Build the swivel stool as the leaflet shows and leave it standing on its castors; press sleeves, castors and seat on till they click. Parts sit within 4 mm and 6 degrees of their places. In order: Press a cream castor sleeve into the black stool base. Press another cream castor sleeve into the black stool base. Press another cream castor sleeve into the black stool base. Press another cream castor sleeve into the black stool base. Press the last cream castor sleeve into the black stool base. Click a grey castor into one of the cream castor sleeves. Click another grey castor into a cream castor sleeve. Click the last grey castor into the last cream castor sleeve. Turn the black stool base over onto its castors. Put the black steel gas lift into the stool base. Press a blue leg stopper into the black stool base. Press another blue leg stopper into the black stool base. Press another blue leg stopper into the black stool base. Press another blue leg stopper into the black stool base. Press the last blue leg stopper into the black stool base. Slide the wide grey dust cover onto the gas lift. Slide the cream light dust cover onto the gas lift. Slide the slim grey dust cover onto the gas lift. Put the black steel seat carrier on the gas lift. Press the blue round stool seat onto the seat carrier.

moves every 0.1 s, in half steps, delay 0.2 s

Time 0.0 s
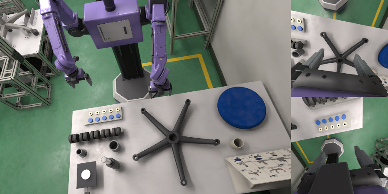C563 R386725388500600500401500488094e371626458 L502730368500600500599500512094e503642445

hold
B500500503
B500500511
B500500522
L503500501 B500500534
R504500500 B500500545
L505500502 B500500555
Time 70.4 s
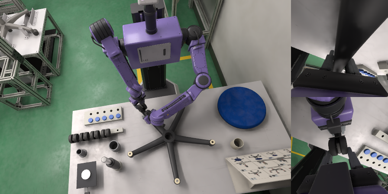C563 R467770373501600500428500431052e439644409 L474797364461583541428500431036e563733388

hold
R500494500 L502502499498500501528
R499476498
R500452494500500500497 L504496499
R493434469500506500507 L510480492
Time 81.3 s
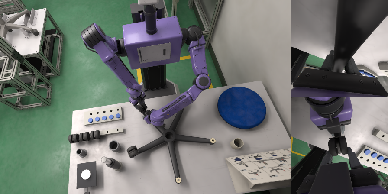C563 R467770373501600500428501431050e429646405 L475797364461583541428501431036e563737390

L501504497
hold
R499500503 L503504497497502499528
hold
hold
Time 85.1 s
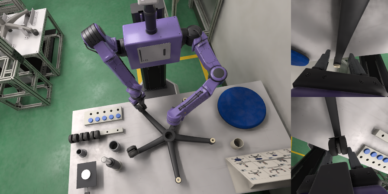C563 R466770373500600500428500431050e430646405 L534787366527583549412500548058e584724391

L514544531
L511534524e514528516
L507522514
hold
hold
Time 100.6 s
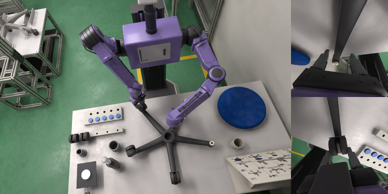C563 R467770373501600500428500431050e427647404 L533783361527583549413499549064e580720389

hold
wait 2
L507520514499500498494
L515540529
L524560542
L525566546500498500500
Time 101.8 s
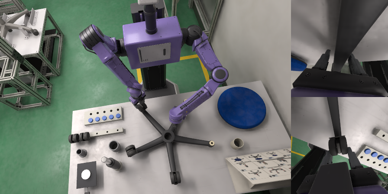C563 R467770373501600500428500431050e427647403 L538796370528583548413500550058e586728394

L498500501500500500460
L498500501500500500460
L500500500500500500460
L500500500500500500490
L500500500500500500490
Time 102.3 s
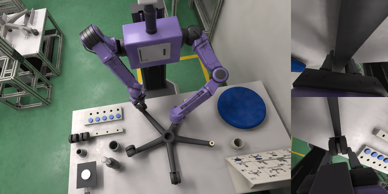C563 R467770373501600500428500431050e427647403 L539798371528583548413500550036e587730395

L500500500500500500490
hold
hold
R500498500500500500515
R500498500500500500513
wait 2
R500496500
R498476501
R496452495500502500500
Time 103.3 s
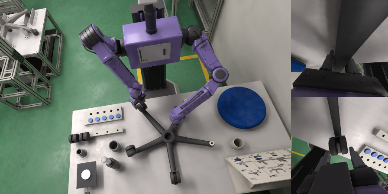C563 R467770373501600500428500431063e427647404 L539798371528583548413500550036e587730395

R480434469500506500503
R463430439500512500500
R442440406500520500495
R428450386501524502500
R417460379501526502500
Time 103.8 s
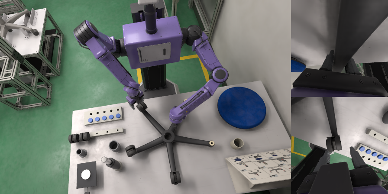C563 R463760368501600499425500434066e421645408 L539798371528583548413500550036e587730394

R407468381501526502500
R397478389500524500500e458530473
R386488399500522500500e456534474
R377494409498522501500e453534477
R370500420499522503500e456534480
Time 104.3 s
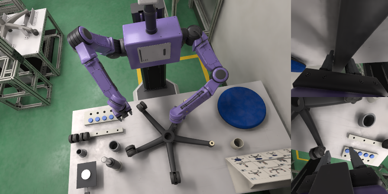C563 R446752344501600500415501448061e412649405 L539798371528583548413500550036e587730395

R374500436499520503500
R382502452499518503500
R396502466498516501500
R404506476498514501500
R398514484501516502500
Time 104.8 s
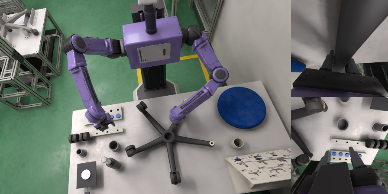C563 R421752330501600500408501460061e402656401 L539798371528583548413500550036e587730395

R390526489501518502500
R386542497501518502500e455534499
R389554505498518501500
R393564512498518501500
R397568515498518501500
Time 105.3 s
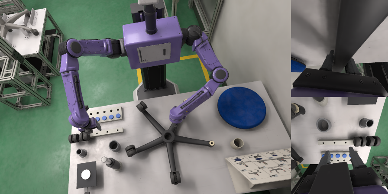C563 R399756327501600500404501471061e395661401 L539798371528583548413500550036e587730395

R402570517501518502500
R410566516501516502500
R426554512501514502500
R444540510498510501500
R468524505
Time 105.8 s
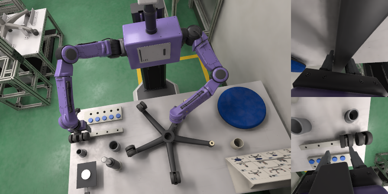C563 R379770330500600500401501483061e387670400 L539798371528583548413500550036e587730395

R484510504
hold
hold
hold
hold
hold
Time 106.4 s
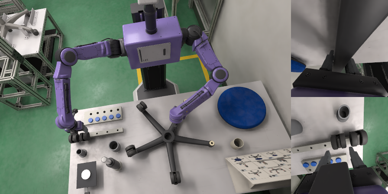C563 R373774331500600499401500487061e384673400 L539798371528583548413500550036e587730395

R501514497504496500500
R500528496507494502500
R500540496509494501500
R500540496
R500538500
R500532500500498500500
R498522501
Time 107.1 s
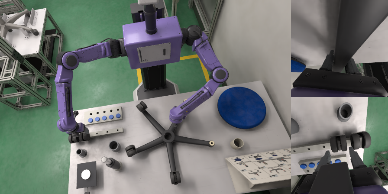C563 R373780330500600504401500484061e385678396 L539798371528583548413500550036e587730395

hold
R500502500
hold
R500500500500500500460
R500500500500500500460e495504504
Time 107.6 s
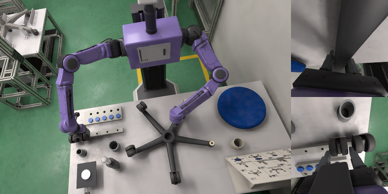C563 R373784330500600504401500483061e385679395 L539798371528583548413500550036e587730395

R500500500500500500460
R500500500500500500490
R500500500500500500490
R500500500500500500490
hold
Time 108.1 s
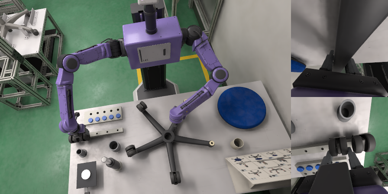C563 R373784330500600504401500483050e384680395 L539798371528583548413500550036e587730395

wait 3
Re489506506
Re474518516
Re459532528
R502500499e452542532
Re451550535
Re455552534
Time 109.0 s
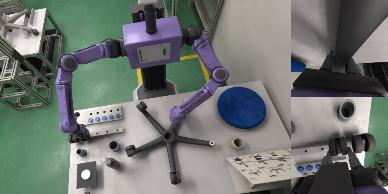C563 R373784330499600504401500483050e381682397 L539798371528583548413500550036e587730395

Re459556532
Re464556530
Re469556526
R500496500e475550524 L496498501500498500500
R500478500e480534522 L477500513502486499500
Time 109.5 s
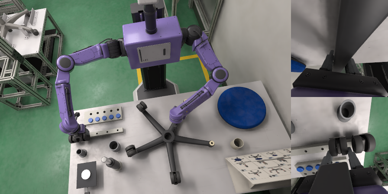C563 R373784330499600504401500483050e373692403 L539798371528583548413500550036e587730395

R503456501e487510522 L453500522500472500500
R511432507e487496528 L432500529500460500500
R524416514 L423500528500456500500
R549410529500496500500 L420500525500454500500
R572414544500490500500 L418500520500454500500
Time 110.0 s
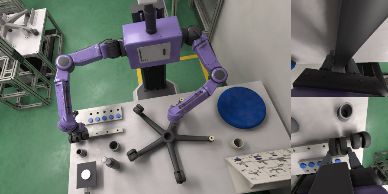C563 R374777331500600503401500483050e369698408 L531798375520583552407500536036e586730394

R596438558500482500500 L416500514500452500500e476514494
R611464570501476497500 L414500508500452500500e475516494
R621484575501472497500 L413500502500452500500e473516495
R624490576499470498500 L414500498500452500500e470514494
R626492577499470498500 L416500491500452500500e470512494
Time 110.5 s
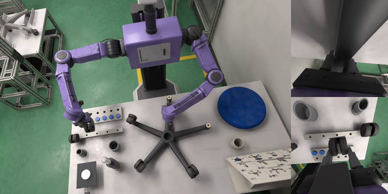C563 R390763341499600502403500474050e364700418 L514798378503583556400500504036e581732392

R625494578499470498500 L413500485500450500500e468512495
R626494577501470497500 L410500476500446500500e466512493
R626494577499468498500 L407500468500444500500e461510493
R626494577499468498500 L409500461500444500500e459508492
R625494578499468498500 L416502458500448500500e459506494
